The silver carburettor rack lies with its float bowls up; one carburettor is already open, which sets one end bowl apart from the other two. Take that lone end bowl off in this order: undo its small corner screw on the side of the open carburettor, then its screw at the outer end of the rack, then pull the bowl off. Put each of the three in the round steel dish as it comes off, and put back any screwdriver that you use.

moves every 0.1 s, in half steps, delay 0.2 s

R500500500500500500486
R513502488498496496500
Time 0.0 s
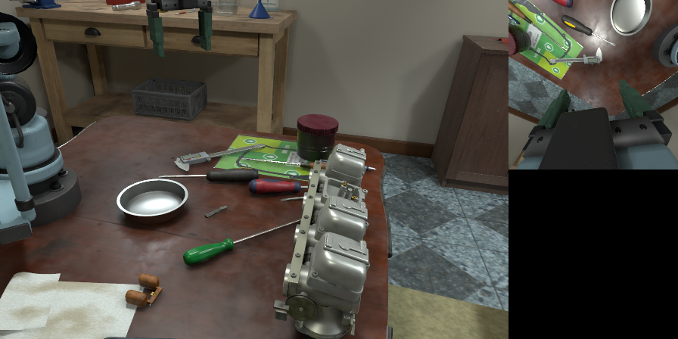C528 R464543451501600505419503442094

R534506473495490493500
R562510451491482489500
R583512434488476486500
R598514421486472482500
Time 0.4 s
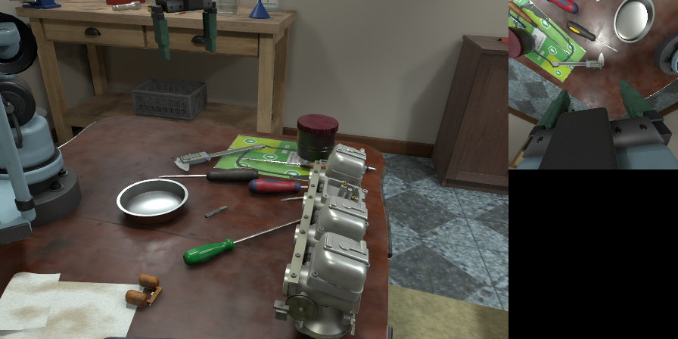C528 R469544447503600503422504438091

R604516416485470478500
R606514416483468479500
R608514415483468479500
R609514417483468479500
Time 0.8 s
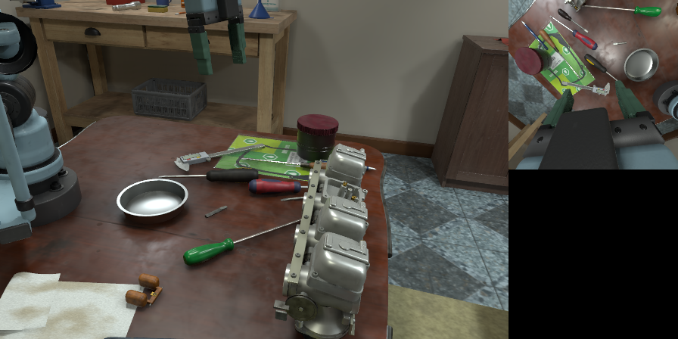C528 R488547431517598495436507423080

R609514417485468478500
R607514418485468478500
R607514418485468478500
R602524426485472480500
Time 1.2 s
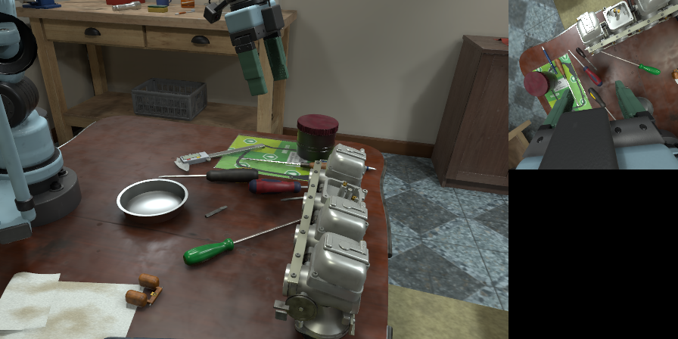C528 R508550416530595490454505411080

R589540438487478484500
R563552459491486489500
R539552480
R519538494
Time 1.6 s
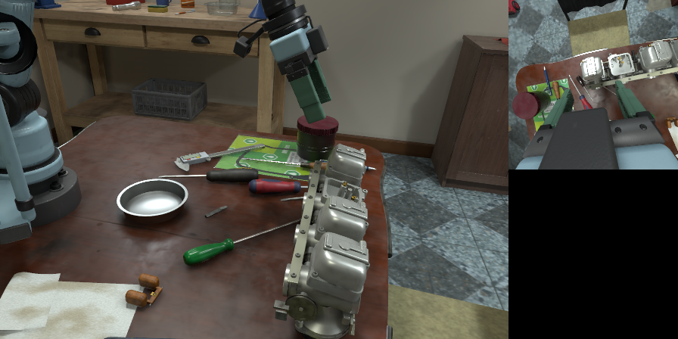C528 R529556400545589488474500403080

R506518500
hold
hold
R501502502
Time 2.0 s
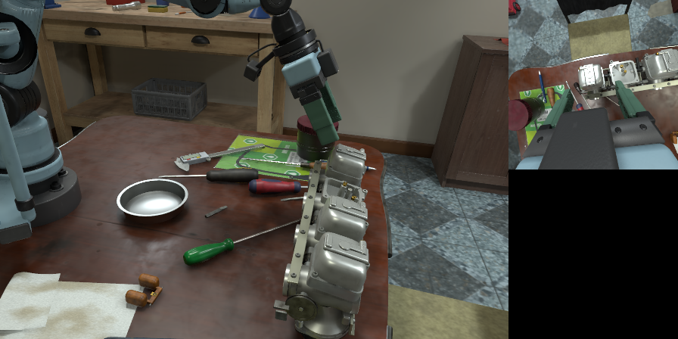C528 R533563398546588488475500403080

R512516502
R524532501
R530540501500498500500
R528540499
R523534497
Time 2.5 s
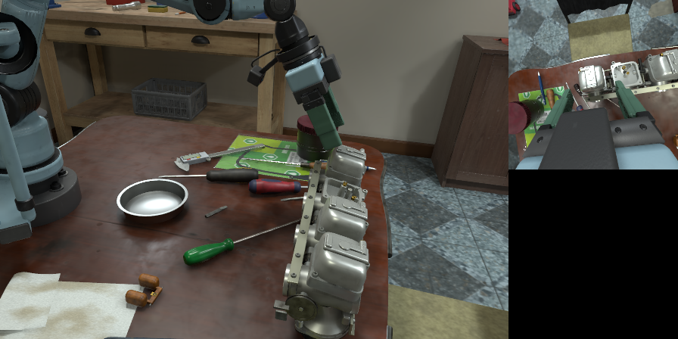C528 R535566398546588488475500403080

R518530497
R516528498
R514526497
R509516496
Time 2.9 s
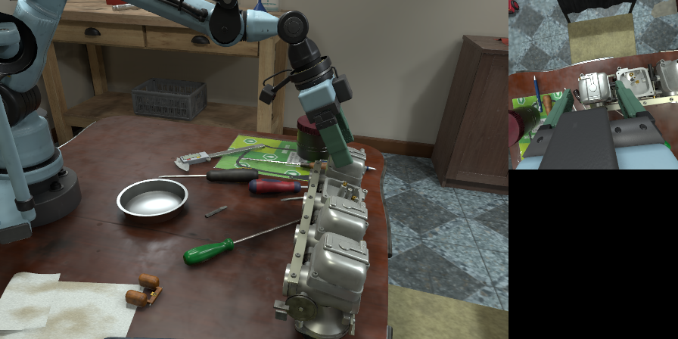C528 R540573398546588488476500403080

R504508498
hold
hold
hold
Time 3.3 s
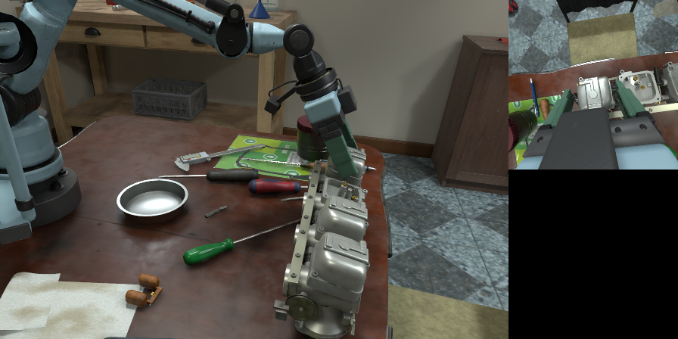C528 R542577398546588488476500403080

R500498500500500500460
R500498500500500500460
R500500500500500500460
hold
R500500500500500500460
R500500500500500500460
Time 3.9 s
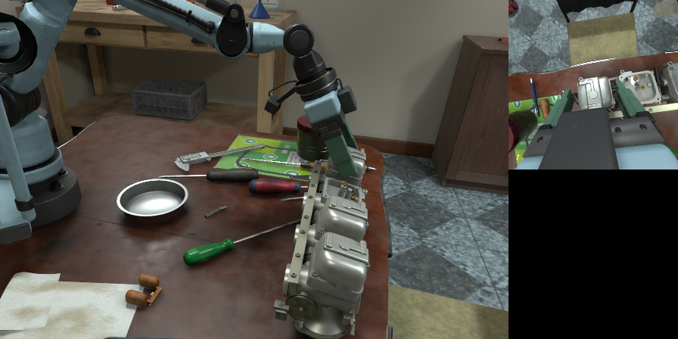C528 R542577398546588488476500403077

R500500500500500500490
R500500500500500500490
R500500500500500500490
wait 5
R487500505500494500500
R473500509500488500500
R463500511500484500500
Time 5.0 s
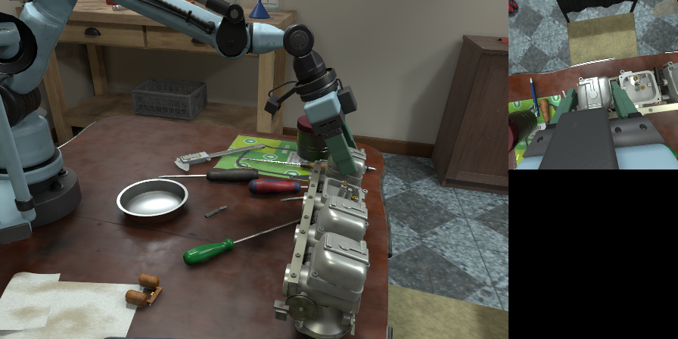C528 R542577398547588489476500403064

R463500509500484500500
R462500507500484500500
R463500504501486502500
R463502504501486502500
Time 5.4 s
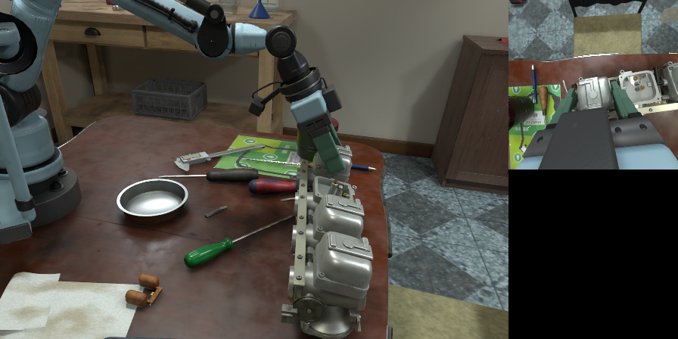C528 R536577400549587494488500401064

R462502502502484504500
R460502503501484502500
R462502502501486502500
R461500501501486502500
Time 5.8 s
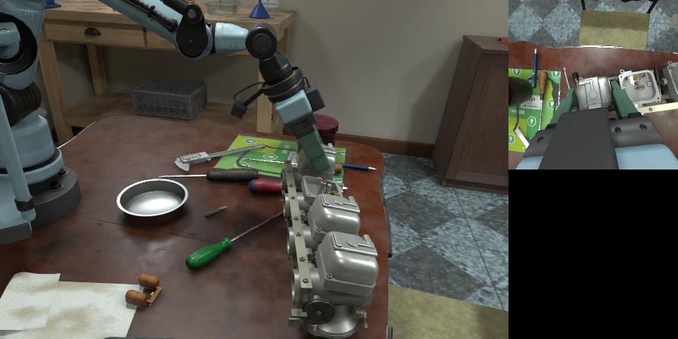C528 R529577401548587500500500400064

R461500499499486503500
R462502498501486502500
R467502498501488502500
R478502498
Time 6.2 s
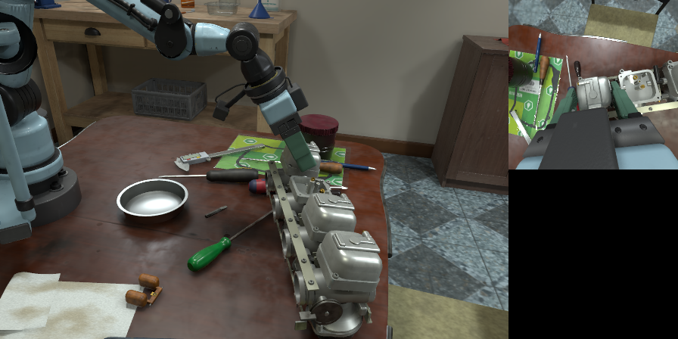C528 R522577402548587505511500401064

hold
hold
hold
R500500500500500500500
hold
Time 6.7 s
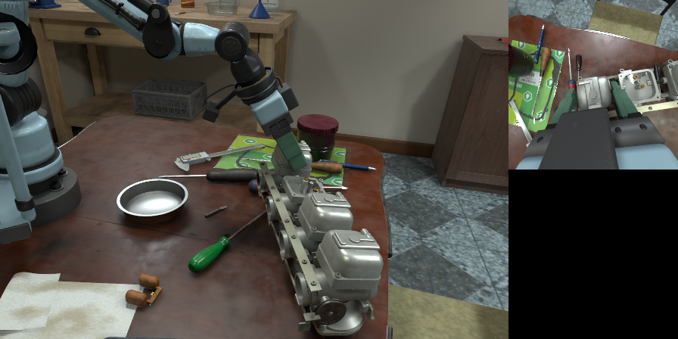C528 R519577401548587508516500401064

hold
hold
R500500500
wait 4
R497500499500500500514
hold
hold
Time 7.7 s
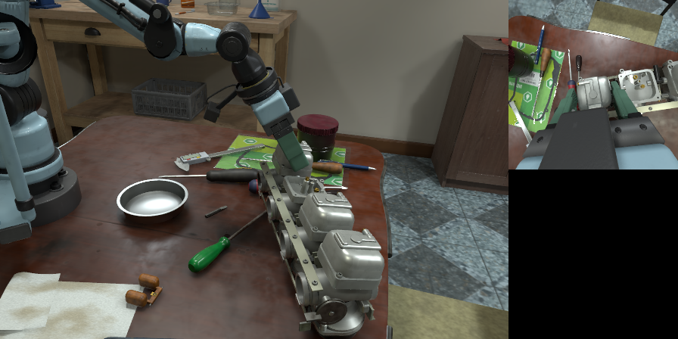C528 R519577402548587508516500401064

hold
hold
hold
hold
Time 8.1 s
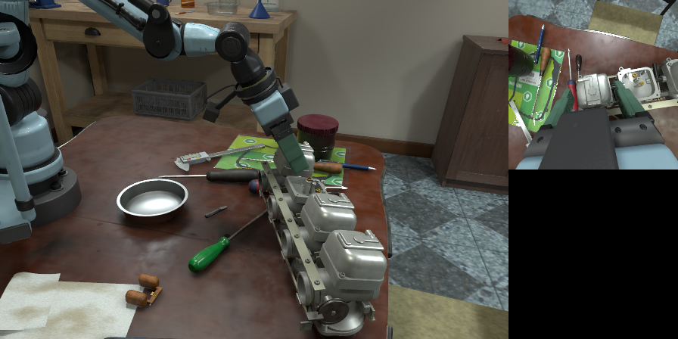C528 R519577401548587508516500401078

hold
R487478499
R474454495
R467436494
R472432494
R483454496
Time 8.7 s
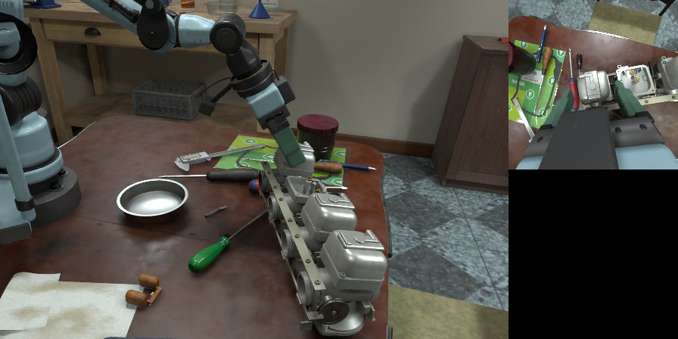C528 R517574401548587508516500401078

R493482499500502500500
hold
hold
hold
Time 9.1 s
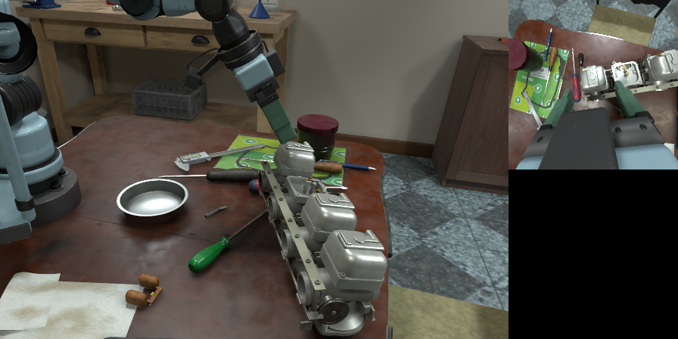C528 R512563400548587507516500401078

R486502519501500497462
R468502539500502496500
R449502560501502493500
R440506570503504490500
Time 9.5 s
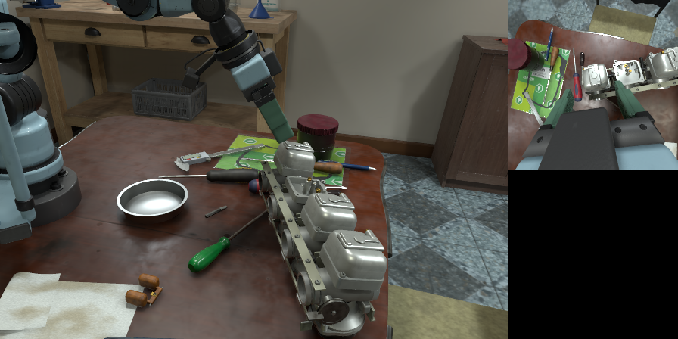C528 R510563403549587508515500401078

R438520571503504490500
R442538565501502491500
R463560541
R484576519
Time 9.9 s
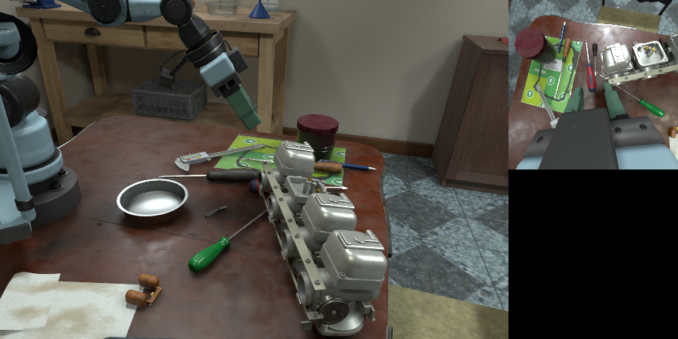C528 R499566416555583507512500401040

R502576506
R511568500
R516562496
R519558494
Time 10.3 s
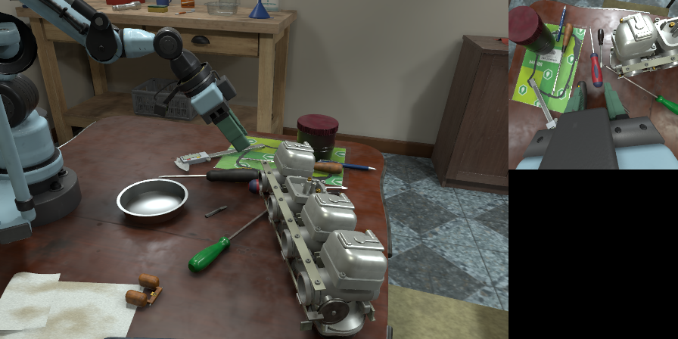C528 R496581420556582507512500401040

R517554495
R516544496
R509526496
R504510498
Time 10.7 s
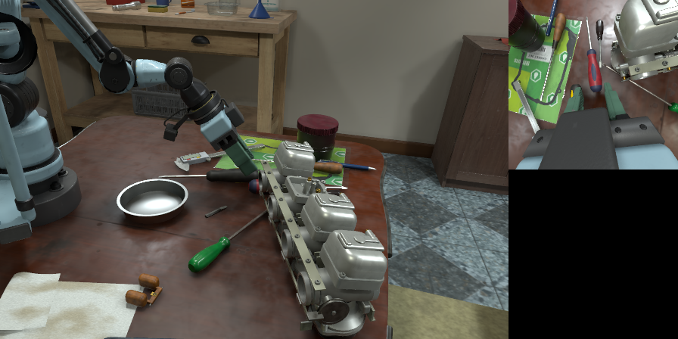C528 R499592419556583507513500401040

hold
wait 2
R509514501500504500500
R518526501502506499500
R520530502
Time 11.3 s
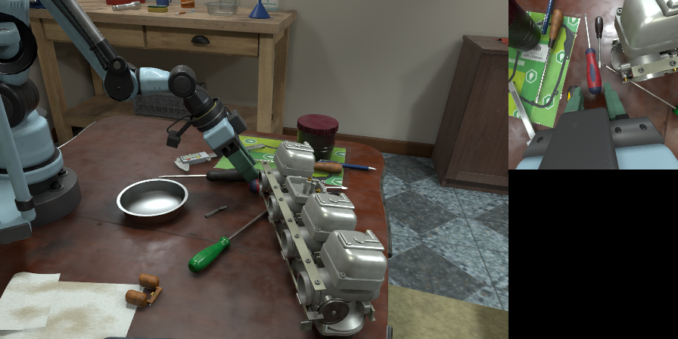C528 R500595419556583507512500401040

R515526500500502500500
R513522501500502500500
R513520501
R515520500
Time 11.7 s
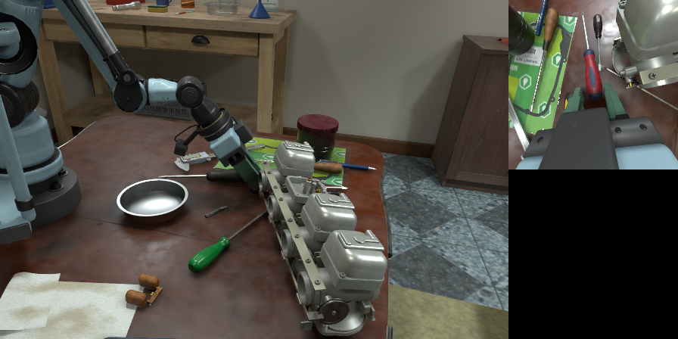C528 R504600419556583506510500400040

R513520501
R509512501
hold
hold
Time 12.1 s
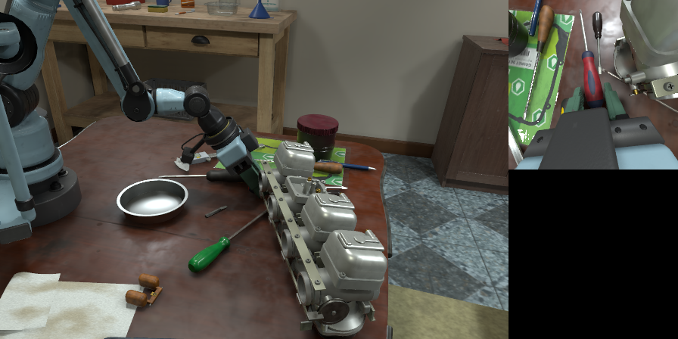C528 R507604420556582506509501400040

hold
R500500500500500500496
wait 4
R500500500500500500496
hold
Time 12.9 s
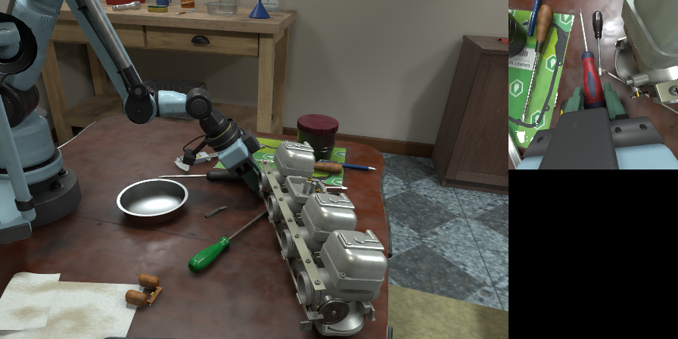C528 R507605420556582506509501400036

R500500500500500500496
hold
hold
hold
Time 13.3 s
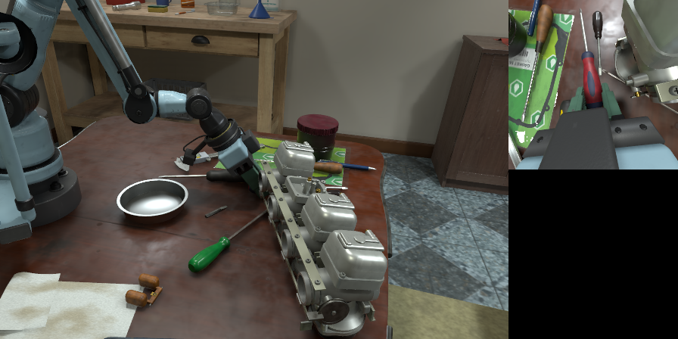C528 R507605420556582505509500400032

hold
R500474500
R500444500
R498412501
R500392500497498499500
R503384501484488498500
R505390502468474496500
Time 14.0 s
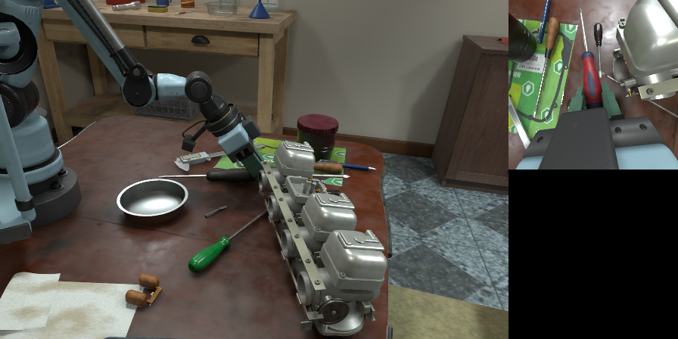C528 R507597420556583505509500400032

R508408503449456493500
R512426504434442492500
R516436507425436492500
R516436507423434492500
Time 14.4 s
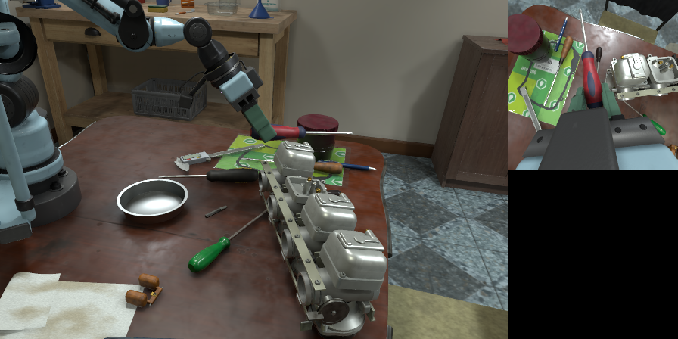C528 R508573420557582498526480405032

R514436507423436492500
R514442507423438492500
R514460507420440496500
R513482505418444499500
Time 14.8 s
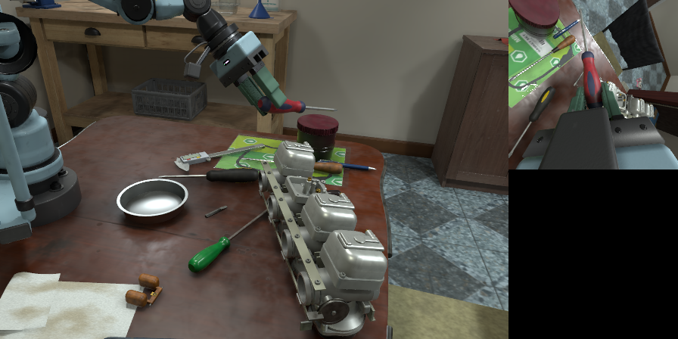C528 R510560421565574484559437449032

R513500505416448502500
R511510506415450502500
R511512506415452502500
R511512506415452502500
